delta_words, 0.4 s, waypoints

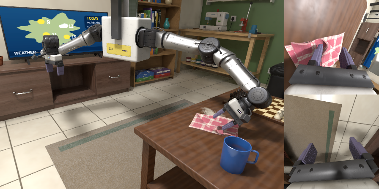R -510 308 1095, 0 100 0, -84 0 54, 94. L 350 386 696, -67 72 18, -60 -66 45, 49. Camera 437, 2 37 93, 100 -4 0

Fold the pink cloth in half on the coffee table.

R left 1 cw 1 L right 2 down 5 tipaway 0
